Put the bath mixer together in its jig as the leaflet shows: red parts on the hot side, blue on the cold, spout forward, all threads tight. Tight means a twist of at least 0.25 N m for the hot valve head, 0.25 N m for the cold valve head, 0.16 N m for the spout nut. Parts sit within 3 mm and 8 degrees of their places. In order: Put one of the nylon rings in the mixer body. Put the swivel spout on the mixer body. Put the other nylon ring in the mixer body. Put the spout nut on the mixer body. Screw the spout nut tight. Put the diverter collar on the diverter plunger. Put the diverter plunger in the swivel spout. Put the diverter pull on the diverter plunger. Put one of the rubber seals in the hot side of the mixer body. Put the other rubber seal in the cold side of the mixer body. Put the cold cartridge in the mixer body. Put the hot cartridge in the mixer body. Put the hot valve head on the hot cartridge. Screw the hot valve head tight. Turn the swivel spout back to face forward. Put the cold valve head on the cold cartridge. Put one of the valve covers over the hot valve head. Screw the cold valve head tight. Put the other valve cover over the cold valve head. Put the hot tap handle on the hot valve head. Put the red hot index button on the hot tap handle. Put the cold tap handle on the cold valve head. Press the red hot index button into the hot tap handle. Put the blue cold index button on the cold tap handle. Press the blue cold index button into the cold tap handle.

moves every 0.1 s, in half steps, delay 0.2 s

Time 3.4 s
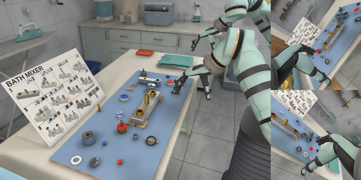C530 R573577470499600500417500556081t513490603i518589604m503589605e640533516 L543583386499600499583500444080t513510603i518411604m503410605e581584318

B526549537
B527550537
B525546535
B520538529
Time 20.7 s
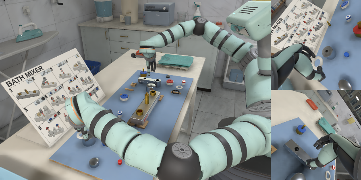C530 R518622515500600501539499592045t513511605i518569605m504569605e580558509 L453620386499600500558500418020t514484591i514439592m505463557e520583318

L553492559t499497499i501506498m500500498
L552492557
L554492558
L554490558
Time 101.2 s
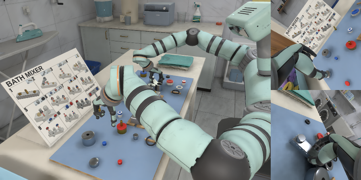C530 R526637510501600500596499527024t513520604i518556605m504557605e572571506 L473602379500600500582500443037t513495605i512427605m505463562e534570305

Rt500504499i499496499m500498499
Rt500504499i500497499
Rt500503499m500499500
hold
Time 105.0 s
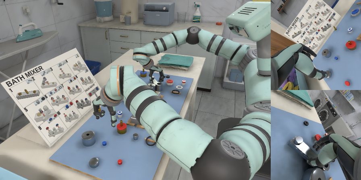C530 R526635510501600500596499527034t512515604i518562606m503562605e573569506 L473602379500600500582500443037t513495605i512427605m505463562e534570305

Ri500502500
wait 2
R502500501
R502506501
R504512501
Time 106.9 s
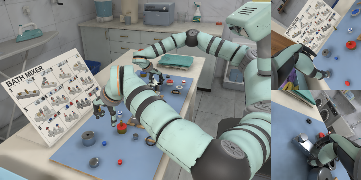C530 R526639511501600500596499527031t512517604i518560606m503561605e572572506 L473602379500600500582500443037t513495605i512427605m505463562e534570305

Rt500504500i500498499m500495500
Rt501505499i500495498m500498499
R502498499t502517496i499487496m501495498
Rt503528489i499480493m501491496
Rt503531487i499478491m501489495
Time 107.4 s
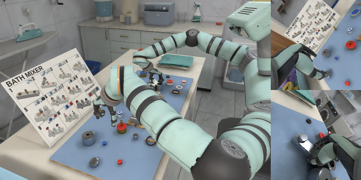C530 R526639511501600500596499527025t513519604i518557605m503557606e572572506 L473601379500600500582500443037t513495605i512427605m505463562e533570305

Rt503531487i499477491m500488495
hold
hold
hold
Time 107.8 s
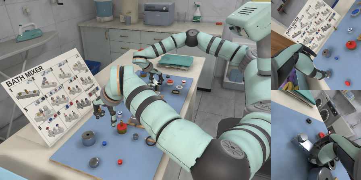C530 R526640511501600500596499527022t513522604i519556605m504557605e572572506 L473602379500600500582500443037t513495605i512427605m505463562e534570305

R504494501
hold
R504492499
R504490499
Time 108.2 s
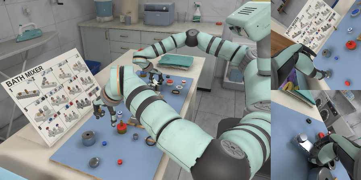C530 R526639511501600500596499527022t512521604i519555605m503556605e572572506 L473602379500600500582500443037t513495605i512427605m505463562e534570305

R504490499
R504492501
hold
hold
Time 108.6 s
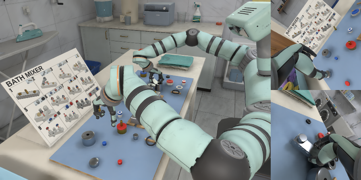C530 R526638511501600500596499527022t512521604i520555605m503556605e572571506 L473602379500600500582500443037t513495605i512427605m505463562e534570305

R502496499t505531486
hold
hold
hold
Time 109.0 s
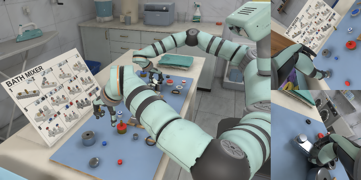C530 R525638511501600500596499527022t512521604i520555605m503556605e572571506 L473602379500600500582500443037t513495605i512427605m505463562e534570305

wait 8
R504498499
R504500499
R504500501
R504500501t506531487
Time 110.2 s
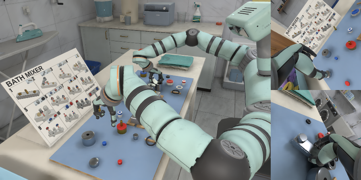C530 R526639511501600500596499527022t513521604i520555605m503556605e572571506 L473602379500600500582500443037t513495605i512427605m505463562e534570305

R504502499
R504502499
hold
hold
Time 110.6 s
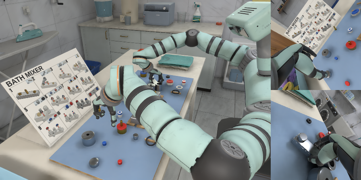C530 R526640511501600500596499527022t514521604i520555605m503556605e572572506 L473601379500600500582500443037t513495605i512427605m505463562e534570305

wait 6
R504502499
R504504499
R504506501t503532486m501490496
hold
hold
R504502501
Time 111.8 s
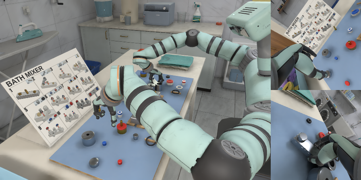C530 R526640511500600500596500527022t514521604i520555605m504556604e572572506 L473602379500600500582500443037t513495605i512427605m505463562e533570305

R504500501
R503500505
R502500509
R501500511
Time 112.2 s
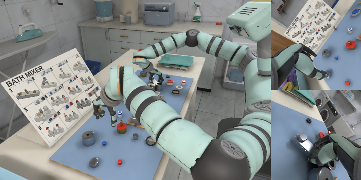C530 R526640511501600500596499527022t514521604i520555605m504556605e572572506 L473602379500600500582500443037t513495605i512427605m505463562e533570305

R501500511
R500500513
R500500513
hold
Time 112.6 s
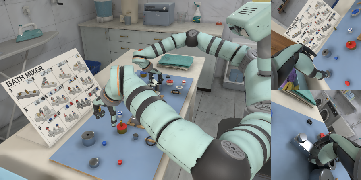C530 R525640513501600500596499527022t513521604i520555605m504556605e571573506 L473602379500600500582500443037t513495605i512427605m505463562e533570305

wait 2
R503498505t502517495i498488496m500495498
Rt499500500i500499500m500499500
R503498503t500499500i500501500m500501500
Rt501499500i501502500m500501500
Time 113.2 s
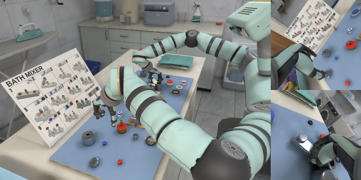C530 R525640513501600500596499527023t513520604i519555605m504557605e571573506 L473602379500600500582500443037t513495605i512427605m505463562e533570305

Rt501499500i500502500m500502500
R504494501t501498500i500502500m500503500
R504478501t500493500i499508500m500509500
R504460501t500491500i499511500m500510500
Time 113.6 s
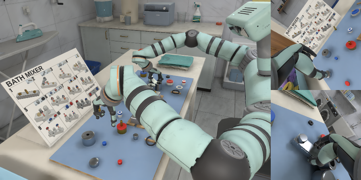C530 R525640514501600500596499527027t513518604i520557605m504558605e571573506 L473602379500600500582500443037t513495605i512427605m505463562e533570305

R502456507t500494500m499507500
R500460515i499504500
R495470526
R491480537
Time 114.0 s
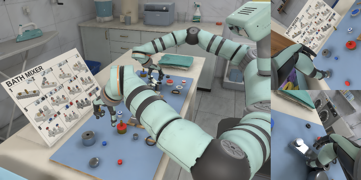C530 R525633515500600500596500527044t513511604i519567606m504568605e572569505 L473601379500600500582500443037t513495605i512427605m505463562e534570305

R488488547
R488494549
R495496532
R501496511
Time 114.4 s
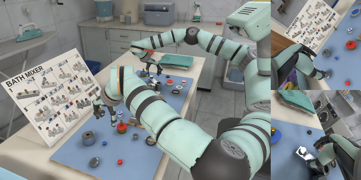C530 R522628522501600500596499526046t513510604i518568606m503569605e570569502 L473602379500600500582500443037t513495605i512427605m505463562e533570305

hold
hold
hold
hold
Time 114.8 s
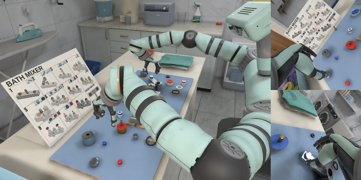C530 R521628526501600500596499527046t513510604i518568606m503569605e568572501 L473602379500600500582500443037t513495605i512427605m505463562e534570305

R506500500
hold
hold
R507498498
Rt500498501i499503501m500496499
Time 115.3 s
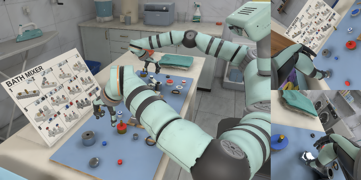C530 R521628526501600500596499527046t513510604i518568606m503569605e568572501 L473602379500600500582500443037t513495605i512427605m505463562e534570305

R506498500t500492501i498510501m500485491
Rt500485500i496516499m501474477
Rt500483498i496516497m502474467
Rm502485469
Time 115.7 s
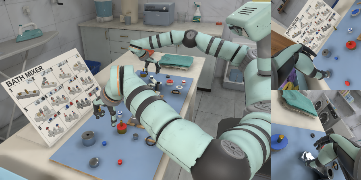C530 R521628526501600500596499527048t513507605i517573607m503562602e569571501 L473602379500600500582500443037t513495605i512427605m505463562e534570305

hold
hold
Rm500500497
Rt500499500
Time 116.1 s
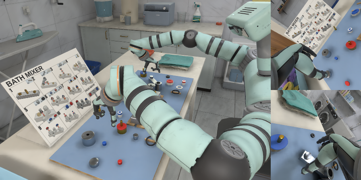C530 R521628526501600500596499527060t513491603i513589604m505537564e569571501 L473602379500600500582500443037t513495605i512427605m505463562e534570305

hold
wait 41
R504504499500498500500t500506502i499494502
R504510499500494500500t500511503i499488503m500499499
R504512499499494502500t500505501i500493501m500499500
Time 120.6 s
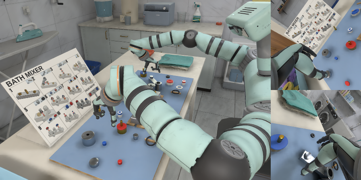C530 R521629526501600500596499527059t513491604i513588604m505537563e568572501 L473602379500600500582500443037t513495605i512427605m505463562e534570305

R504512499499494502500t500507500i500493500
R504512499500494500500t500508499i500491499
R502510499500494500500t500509499i500489499
R502512499t500509500i500496500
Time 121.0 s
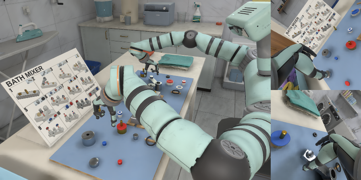C530 R521632526500600500595500532044t513500605i513577606m505536562e569572502 L473602379500600500582500443037t513495605i512427605m505463562e534570305

R504512499t500503500i500497500
R504514499t500503500i500498500
R504514501t500502500
R504514499t500501500i500497500
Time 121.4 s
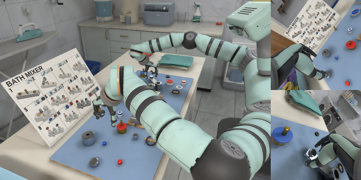C530 R520635526501600500594499534032t513508605i513569605m505536563e569574502 L473602379500600500582500443037t513495605i512427605m505463562e534570305

R505512497t500506500i500492500m500500498
R506506500t500501500i500500501m500501500
Ri500503500
R504498499t500499500i500504500m500500501
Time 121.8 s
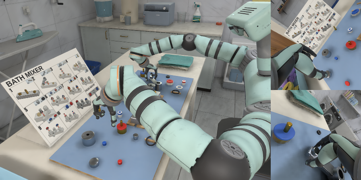C530 R520638526501600500594500534025t513512605i513564605m505536561e568576503 L473602379500600500582500443037t513495605i512427605m505463562e534570305

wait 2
Rt500503500i500497500
Rt500506500i500495500
Ri500495500
Rt500505500i500495500
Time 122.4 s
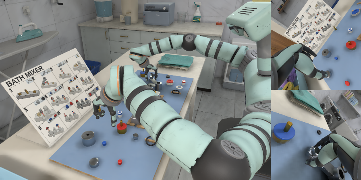C530 R520639526500600500594500534025t513514605i513565605m505536562e568576503 L473602379500600500582500443037t513495605i512427605m505463562e534570305

Rt500505500i500494500
Rt500505500i500494500
Rt500505500i500494500
Rt500505500i500499500
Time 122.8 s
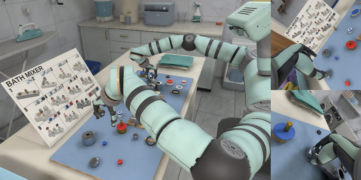C530 R520639526500600500594500534015t513520605i513559606m505536562e568576503 L473602379500600500582500443037t513495605i512427605m505463562e534570305

Rt500504499i500495499
Rt500508498i501491498m500500498
Rt501512496i502486496m500500497
hold
Rt501513496i502486496m500500497
hold
Rm500500497
hold
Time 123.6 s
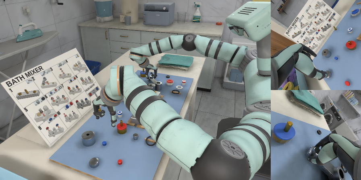C530 R520639526500600500594500534012t513521604i513557605m505536558e568576503 L473602379500600500582500443037t513495605i512427605m505463562e534570305

hold
Rt501513497m500500498
hold
R504494499
Rm500501498
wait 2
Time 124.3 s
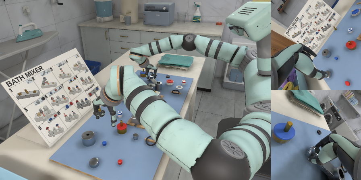C530 R520638526500600500594500534013t513521604i513557605m505536555e568576503 L473602379500600500582500443037t513495605i512427605m505463562e534570305

R506494500
R506490500
R507488498
R507486498
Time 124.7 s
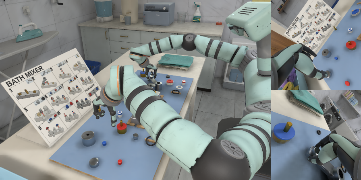C530 R520638526500600500594500534013t513521604i513557605m505537553e568575503 L473602379500600500582500443037t513495605i512427605m505463562e534570305

R505482497
R506478495
R508478494
R508480494
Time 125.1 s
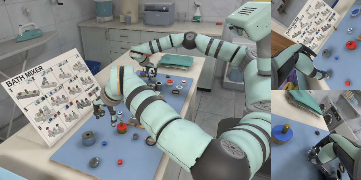C530 R521636525500600500594500533013t513521604i513557605m505537553e569574503 L473602379500600500582500443037t513495605i512427605m505463562e534570305

R506486495
hold
hold
hold
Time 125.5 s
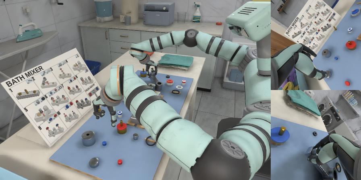C530 R521632524500600500594500534013t513521604i513557605m505537553e570571503 L473602379500600500582500443037t513495605i512427605m505463562e534570305

R504496499
R505492497502500501500
R506484495
R507478492504500501500
R507476492506500502500
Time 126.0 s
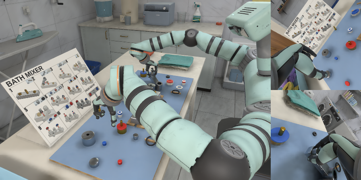C530 R521631524500600501594499534013t513521604i513557605m505537553e570571503 L473602379500600500582500443037t513495605i512427605m505463562e534570305

R509476492
R508476494504500501500
R506476493503500503500
R506478493503500503500
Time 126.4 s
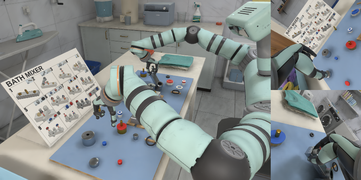C530 R522626522499600505594499534013t513521604i513557605m505537553e571566503 L473602379500600500582500443037t513495605i512427605m505463562e534570305

R508478494504500501500
R507480496504502501500
R505482497506502502500
R505482497506500502500
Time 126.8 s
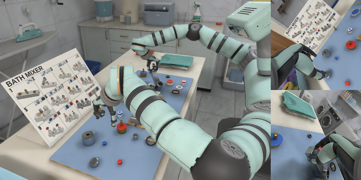C530 R522623521498600507594500534013t513521604i513557605m505537553e573563503 L473602379500600500582500443037t513495605i512427605m505463562e534570305

R505482497504500501500
R504482499504500501500
R504482499506500502500
R504482499506500502500
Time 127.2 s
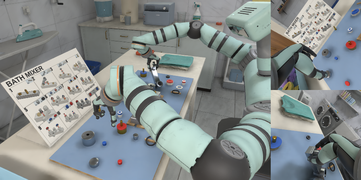C530 R522620520497599511594499533013t513521604i513557605m505537553e573560502 L473602379500600500582500443037t513495605i512427605m505463562e534570305

R504482499504500501500
R504482499504500501500
R505484497505500504500
R505486497505500504500
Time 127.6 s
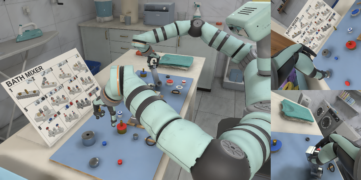C530 R522616520495599516594499533013t513521604i513557605m505537553e574558501 L473602379500600500582500443037t513495605i512427605m505463562e534570305

R505488497506500502500
R505490497506500502500e498506501
R505488497506500502500
R504488499504500501500
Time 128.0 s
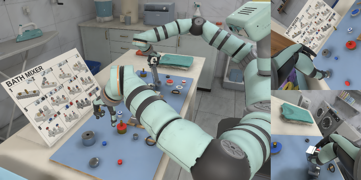C530 R523614520493598520594500533013t513521604i513557605m505537553e575556501 L473602379500600500582500443037t513495605i512427605m505463562e534570305

R504488499504500501500
R505490497506500502500
R505492497
R504494499501500502500
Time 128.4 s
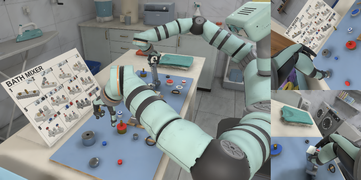C530 R523612520493597523594499533013t513521604i513557605m505537553e576556501 L473602379500600500582500443037t513495605i512427605m505463562e534570305

hold
hold
hold
hold
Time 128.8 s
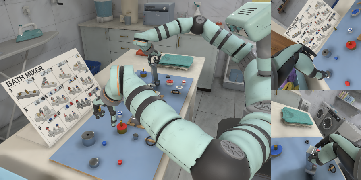C530 R523612519491597525594500533013t513521604i513557605m505537553e576555501 L473602379500600500582500443037t513495605i512427605m505463562e534570305

R504492501
R504490501
R504488499
R506488500
R504488499
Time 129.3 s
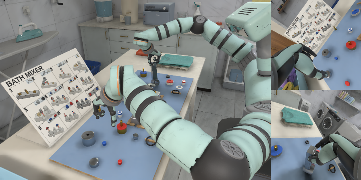C530 R523611519492597525594500533013t513521604i513557605m505537553e576555501 L473602379500600500582500443037t513495605i512427605m505463562e534570305

R502490501500498500500
R493492502500490500500
R486494504498482499500
R484496506500476500500
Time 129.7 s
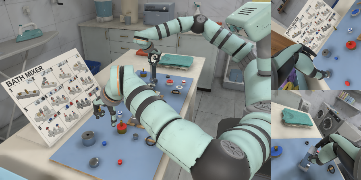C530 R523610520491597524594500535013t513521604i513557605m505537553e577554501 L473602379500600500582500443037t513495605i512427605m505463562e534570305

R484496506499476502500
R484494506499476502500
R486494506499476502500
R484494506499476502500t502513497
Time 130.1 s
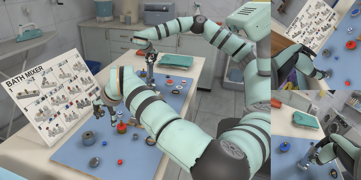C530 R517610521487597521585500553013t513521604i513557605m505537553e576554500 L473602379500600500582500443037t513495605i512427605m505463562e534570305

R484496506501476502500
R484498506501476502500
R484496506501476502500
R484494506501476502500
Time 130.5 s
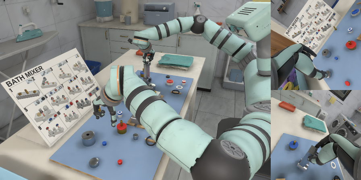C530 R513610522482597519574501568013t513521604i513557605m505537553e576554501 L473602379500600500582500443037t513495605i512427605m505463562e534570305

R486494506501478502500
R486496506501478502500
R484496506501476502500
R484494506501476502500
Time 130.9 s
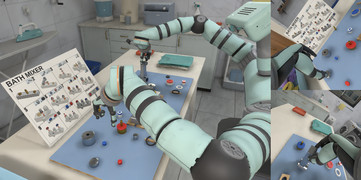C530 R509609523478596517562501578013t513521604i513557605m505537553e577554502 L473602379500600500582500443037t513495605i512427605m505463562e534570305

R484494506503476503500
R484496506503476503500
R486496504503478503500
R493496502501486502500
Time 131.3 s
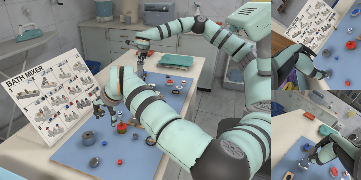C530 R504610524474596514547500588013t513521604i513557605m505537553e578555504 L473602379500600500582500443037t513495605i512427605m505463562e534570305

hold
R504494501
hold
hold
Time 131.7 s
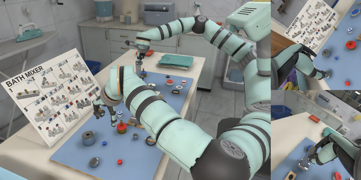C530 R502610525472595512539499592013t513521604i513557605m505537553e579555505 L473602379500600500582500443037t513495605i512427605m505463562e534570305

hold
R504498499
R504502499
R504504501
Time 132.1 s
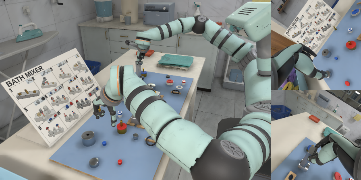C530 R502610525472595512539500592013t513521604i513557605m505537553e579555505 L473602379500600500582500443037t513495605i512427605m505463562e534570305

R504502499
R509498497
R514496496501500502500
R516496496
